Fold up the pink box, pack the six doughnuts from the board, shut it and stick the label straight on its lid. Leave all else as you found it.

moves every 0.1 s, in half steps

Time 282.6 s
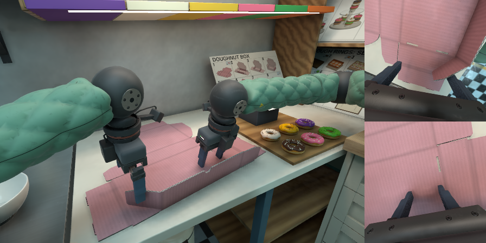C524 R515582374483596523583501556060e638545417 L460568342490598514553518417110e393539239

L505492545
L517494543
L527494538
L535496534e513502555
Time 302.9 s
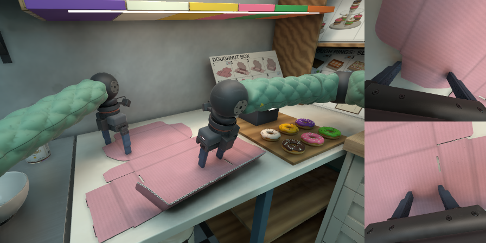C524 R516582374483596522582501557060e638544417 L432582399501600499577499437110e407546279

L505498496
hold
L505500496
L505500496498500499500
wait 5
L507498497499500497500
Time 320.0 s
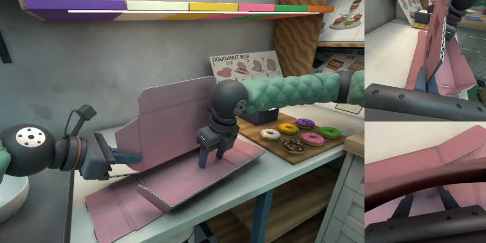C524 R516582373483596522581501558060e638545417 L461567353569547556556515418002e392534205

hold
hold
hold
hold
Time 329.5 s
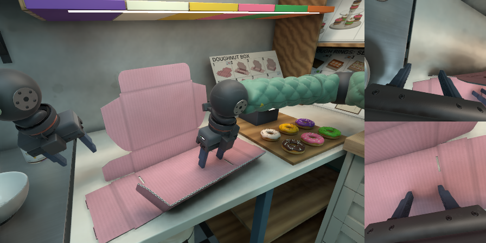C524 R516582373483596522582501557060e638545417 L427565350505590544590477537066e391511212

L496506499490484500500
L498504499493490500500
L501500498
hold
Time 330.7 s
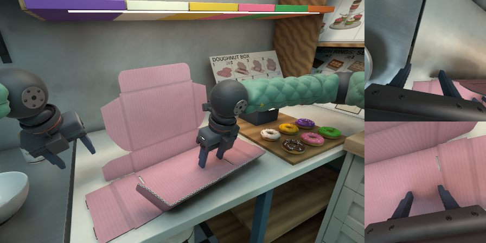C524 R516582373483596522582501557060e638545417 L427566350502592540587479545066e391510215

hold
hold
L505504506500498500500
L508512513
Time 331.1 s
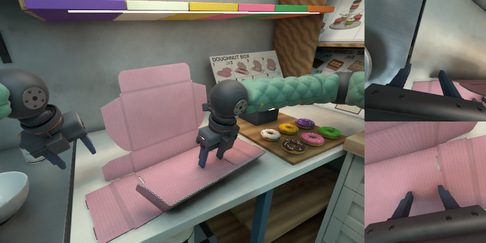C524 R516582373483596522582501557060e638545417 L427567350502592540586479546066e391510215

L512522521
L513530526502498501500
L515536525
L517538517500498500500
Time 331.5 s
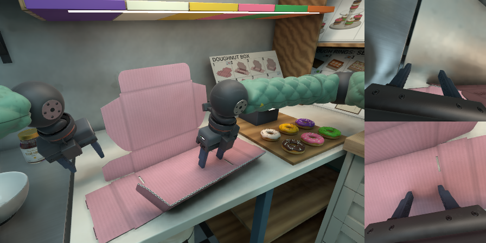C524 R516582373483596522582501557060e638545417 L430574355501592540586479547066e391512221

L519538501
L521538488e500510507
L522522472
L525504461
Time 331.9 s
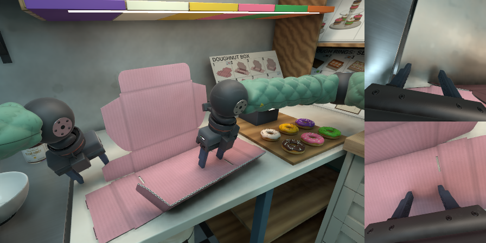C524 R516582373483596522582501557060e638546417 L434581352501592540585478547066e391514221

L525490457499498504500
L531486456497498505500
L534484465495498507500
L538484473494496508500
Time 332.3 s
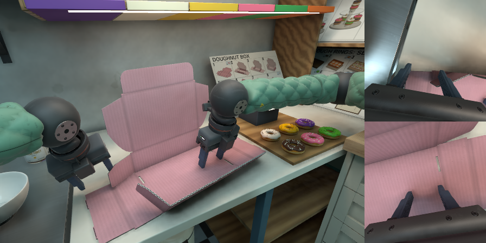C524 R516582373483596522582501557060e638546417 L440578344497592539585482549066e391514216

L542484481493496510500e501480530
L547484489492496512500
L550486498492496512500
L551490504493496510500
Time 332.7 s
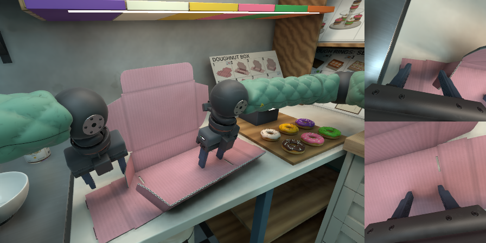C524 R516582373483596522582501557060e638545417 L449575341489593534585491552066e391510223

L550490512493496510500
L548492519493494510500
L545494526493494510500e513478587
L538498529492496509500
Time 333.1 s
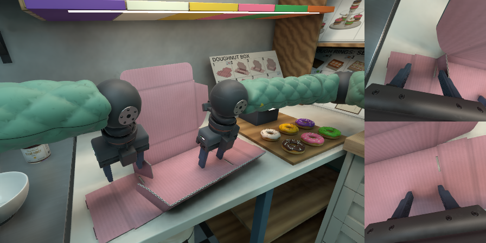C524 R516582373483596522582501557060e638545417 L460573346480594528583501556066e393506238

L531498533
L522502535
L514502529
L508502523
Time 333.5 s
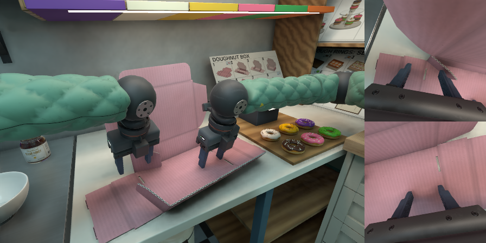C524 R516582373483596522582501557060e637545417 L464574353479594526583503556066e395504250

L505500513
hold
hold
hold
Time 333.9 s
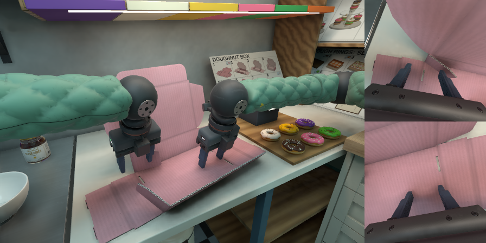C524 R516582373483596522582501557060e638545417 L464574354479594526583503556066e396504251

hold
L498490489
L491480477499500502500
L483466469496500499500e495484465
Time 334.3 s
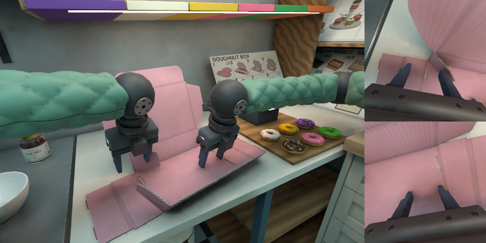C524 R516582373483596522582501557060e638545417 L463572351479594526583503556066e395504249

L478458465490500493500
L475454459488500489500
L475458451486500488500
L480468445486500488500
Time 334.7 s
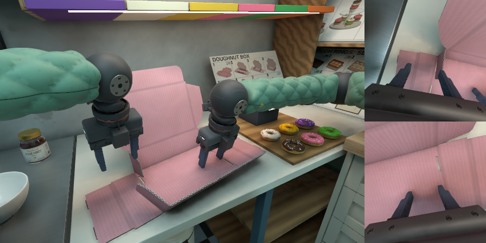C524 R516582373483596522582501557060e638545417 L457563342486597518583502556066e394501237

L485476441488500489500
L487482435489500488500e495504441
L487490435487500486500
L487510445485500487500
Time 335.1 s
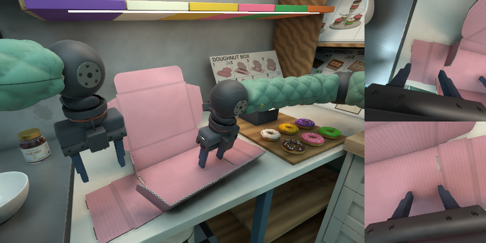C524 R516582373483596522582501557060e638545417 L453559329495599510583499556066e392502224

L489534453484500489500
L493552468487500491500
L496558481490500493500
L500560490e497522508
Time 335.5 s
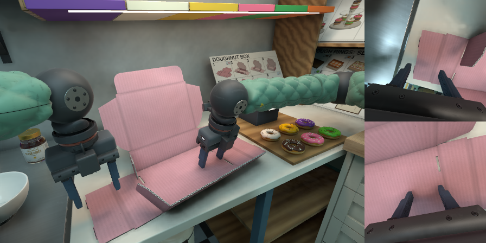C524 R516582373483596522582501557060e638545417 L451570324501600501583498556066e391507219

L501554498
L502542501
L502528501
L503514499
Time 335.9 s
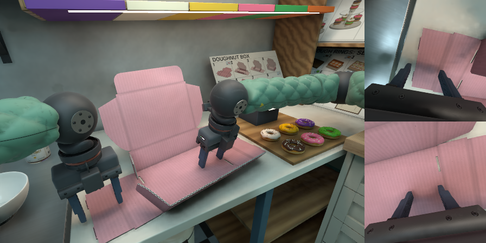C524 R516582373483596522582501557060e638545417 L451578323501600501583499556066e391510220

hold
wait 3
L500498500
L498500503500498500500
L497500508500494500500
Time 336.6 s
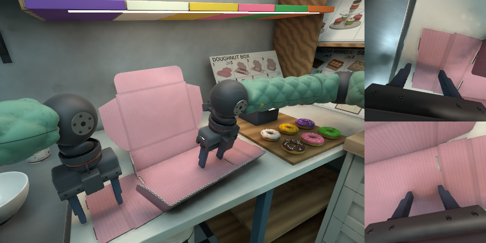C524 R516582373483596522582501557060e638545417 L451579324501600501583499556066e391511220

L498502511500492500500
L496502509500492500500
L499504504500494500500
L503504502
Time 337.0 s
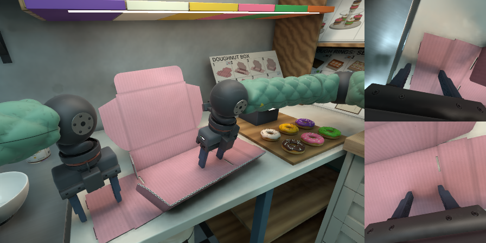C524 R516582373483596522582501557060e638545417 L450580325501600501580498560066e391511221

L506504502
L506504502
hold
L503500499
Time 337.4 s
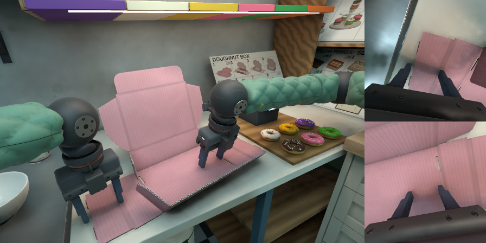C524 R516582373483596522582501557060e638545417 L451581326501600501580498561066e391512222

L503500499
L502502501
L502502501
L502502501
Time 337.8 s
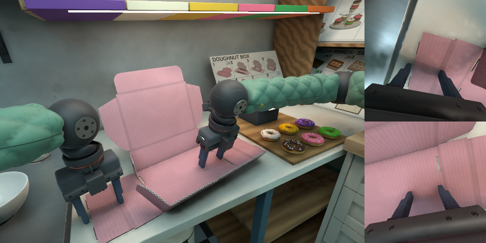C524 R516582373483596522582501557060e638545417 L451582326501600501580498561066e391512222

hold
hold
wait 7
L506498502
L508498503
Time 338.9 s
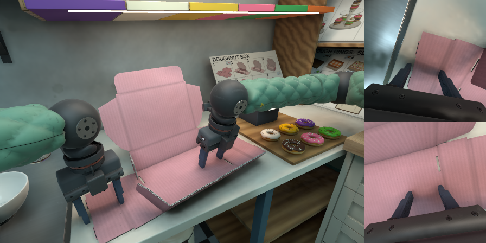C524 R516582373483596522582501557060e638545417 L451582326501600501580499561066e391512222

L507498505
L505498503
L506498502
L506498502
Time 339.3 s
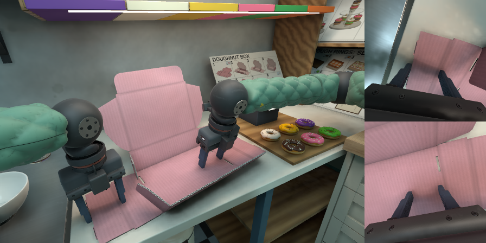C524 R516582373483596522582501557060e638545417 L452582327501600501580499561067e391512223

L506500502
L506500502
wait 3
L506500502
hold
L506498502499500497500
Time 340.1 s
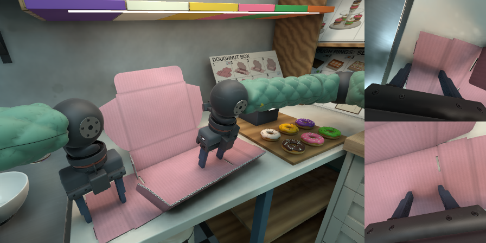C524 R516582373483596522582501557060e638545417 L452582327501600500580499561067e391512224

L508498503496500495500
L506496502493500493500
L506494502491500492500
L506492502486500488500
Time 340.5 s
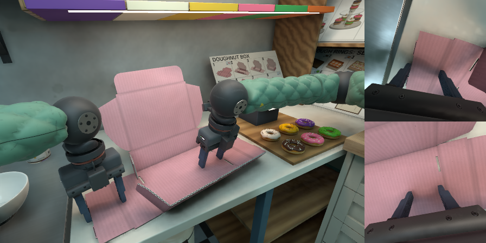C524 R516582373483596522582501557060e638545417 L452581327505600496580499561067e391512225

L506492502483500486500
L507492505481500482500
L505492503481502482500
L506492502481502482500
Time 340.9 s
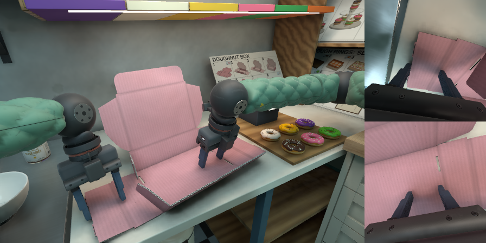C524 R516582373483596522582501557060e638545417 L451579328517596480580498560067e391512230

L506494502483500486500
L506494502490500490500
hold
hold
hold
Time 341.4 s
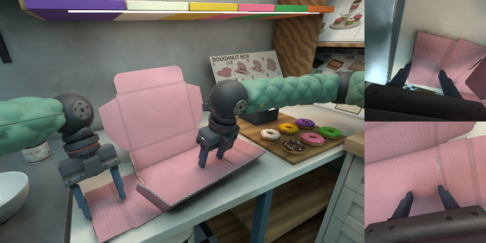C524 R516582373483596522582501557060e638545417 L451578328522594473580498560067e391513233

L505494503
L507488505
L507482505
L509476504
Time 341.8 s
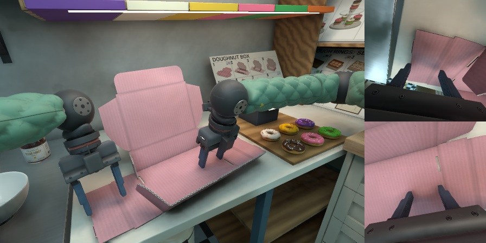C524 R516582373483596522582501557060e638545417 L451576329522594474580498560066e391513233

L509472504
L511468505
L512468508
L513466509e503484517
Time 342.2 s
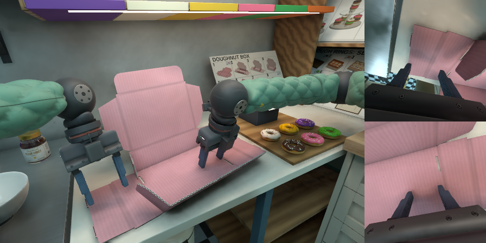C524 R516582373483596522582501557060e638545417 L453570330522594474580498560066e392511234

L516464509
L519462511
L523464516
L526464518
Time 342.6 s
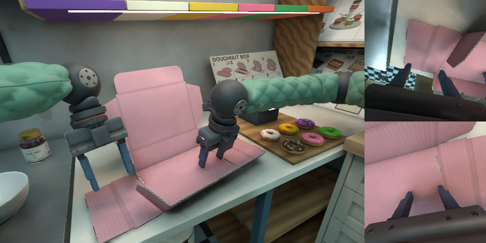C524 R516582373483596522582501557060e638545417 L457563333522594474580498560066e393507237

L529464518
L531468519
L532472520
L533476523e510484541
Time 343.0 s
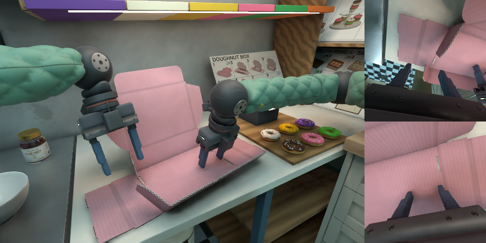C524 R516582373483596522582501557060e638545417 L463557337522594474580498560066e394504243

L530480520
L529482518
L524486514
L519488511
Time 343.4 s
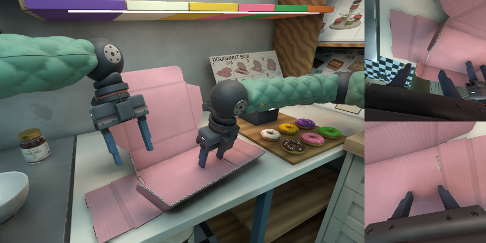C524 R516582373483596522582501557060e638545417 L468554340522594474580498560066e396501249

hold
hold
hold
hold
L493500493503500502500
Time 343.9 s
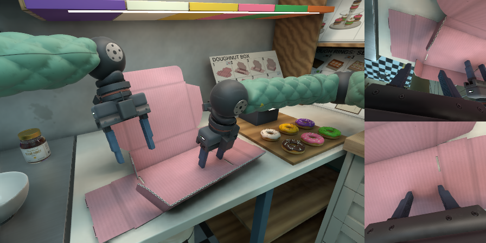C524 R516582373483596522582501557060e638545417 L469553341522594474580498560066e396501250

L480504484507498507500
L463506469514498512500
L453506463517498514500
L448510459519498515500e488506426
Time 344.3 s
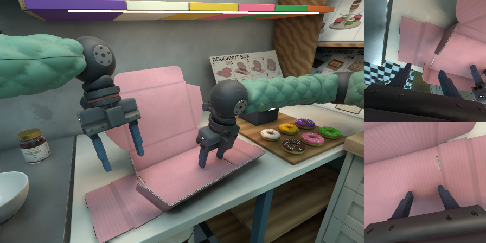C524 R516582373483596522582501557060e638545417 L462555335516597482579498561066e393502239

L450518463517498514500
L457534470517500514500
L465550476517500514500
L475562483515500513500
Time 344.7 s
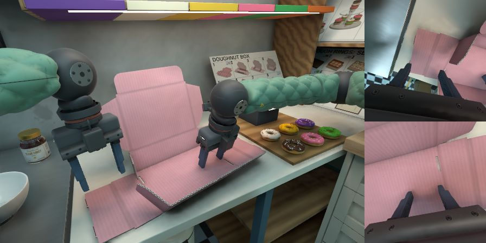C524 R516582373483596522582501557060e638545417 L453563328506600495579498561066e392506225

L486564488512500511500e496524478
L496562492
L502552497
L503542499
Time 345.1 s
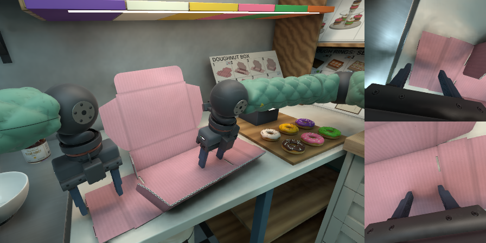C524 R516582373483596522582501557060e638545417 L451576326501600500579499561066e391510222

L502528501
L502514501
hold
L503498499
hold
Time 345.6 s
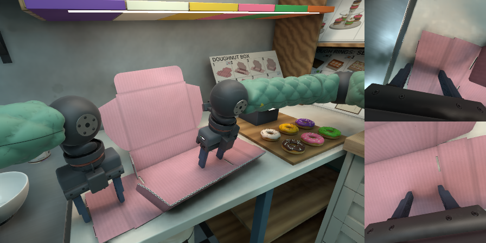C524 R516582373483596522582501557060e638545417 L451580326501600500579499561066e391512222

hold
L499496502
L498496503502500501500
L499498502
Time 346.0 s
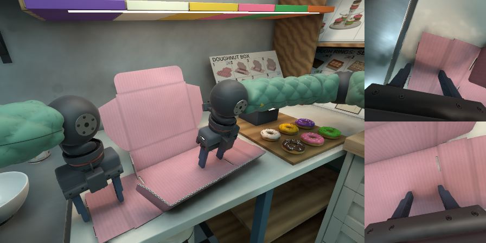C524 R516582373483596522582501557060e638545417 L451580326501600501579499561066e391512222

L502502501
hold
L503500499
L503500499
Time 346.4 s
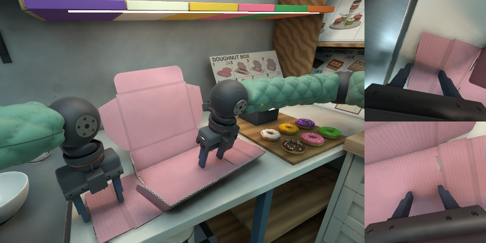C524 R516582373483596522582501557060e638545417 L451581326501600501579499561066e391512222

L503502499
L502502501
L503502499
L503502499
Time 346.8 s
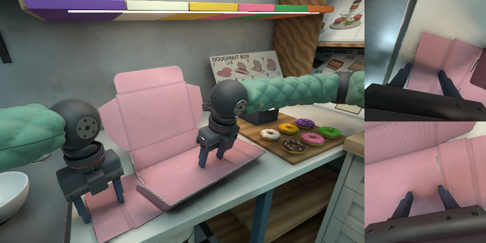C524 R516582373483596522582501557060e638545417 L451582326501600501579499561066e391513222

L503502499
L500502500
L502498501
hold
hold
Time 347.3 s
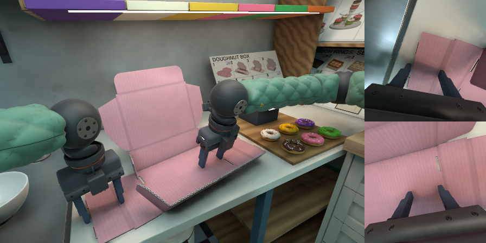C524 R516582373483596522582501557060e638545417 L451582326501600501579499561066e391513222

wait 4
L504498501
L508498503
L509498504
L507498505
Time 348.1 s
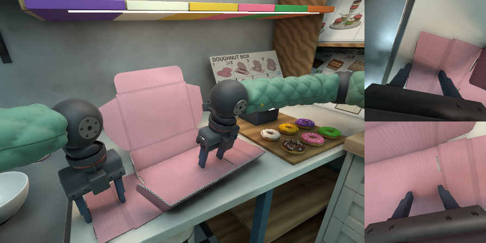C524 R516582373483596522582501557060e638545417 L452582327501600501579499561067e391513223

L507498505
L508498503501500498500
L506500502
hold
hold
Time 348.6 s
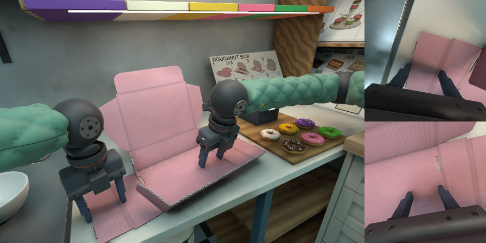C524 R516582373483596522582501557060e638545417 L452582327501600501579499561067e391513224

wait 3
L508500503
hold
L507498505499500497500
L505496503496500495500
L506494502493500493500
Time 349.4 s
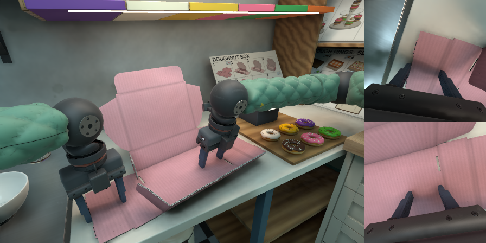C524 R516582373483596522582501557060e638545417 L452582327503600498579499561067e391513224

L508494503488500489500
L508494503486500485500
L507492505484502484500
L505492503481502482500
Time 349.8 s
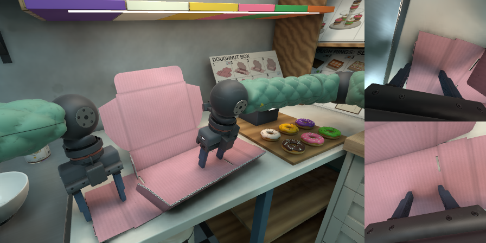C524 R516582373483596522582501557060e638545417 L451580328511599488580499561068e391513228

L507492505479500481500
L508492503481500482500
L506492502486500488500
L506496502493500493500
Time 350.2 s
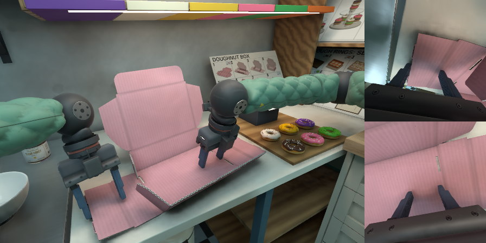C524 R516582373483596522582501557060e638545417 L451579329522594474580498561067e391514232

hold
hold
hold
L507494505
L507490505
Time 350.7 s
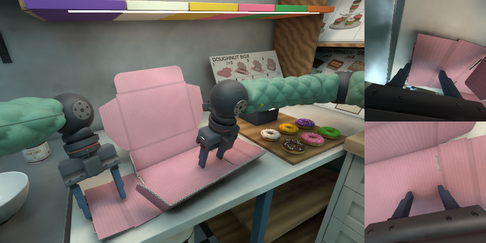C524 R516582373483596522582501557060e638545417 L451578329522594474580498560068e391514233

L508488506
L510488507
L510486507
L510486507
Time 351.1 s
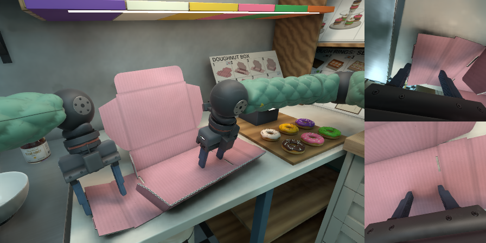C524 R516582373483596522582501557060e638545417 L451576329522594473580498560068e391514233

L512486508
L512486508
L513484509
L515484510
